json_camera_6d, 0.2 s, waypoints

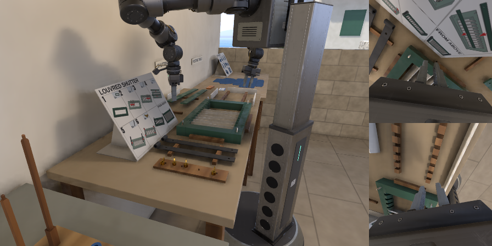R 417 -251 1498, -18 93 31, 97 13 19, 27. L -51 -123 1099, 1 93 36, -14 -36 92, 15. Base. Camera 446, 0 -93 -37
{"right": {"position": [0.417, -0.251, 1.498], "rotation": [-0.139, -0.333, 0.933, 0.973, 0.129, 0.191], "gripper": 0.027}, "left": {"position": [-0.051, -0.123, 1.099], "rotation": [-0.990, 0.055, -0.127, -0.138, -0.360, 0.923], "gripper": 0.015}, "base": [0.000, 0.000, 0.000]}

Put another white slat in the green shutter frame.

{"right": {"position": [0.449, -0.269, 1.529], "rotation": [0.020, -0.341, 0.940, 0.992, 0.121, 0.023], "gripper": 0.027}, "left": {"position": [-0.051, -0.123, 1.100], "rotation": [-0.990, 0.055, -0.126, -0.138, -0.356, 0.924], "gripper": 0.015}, "base": [0.000, 0.000, 0.000]}
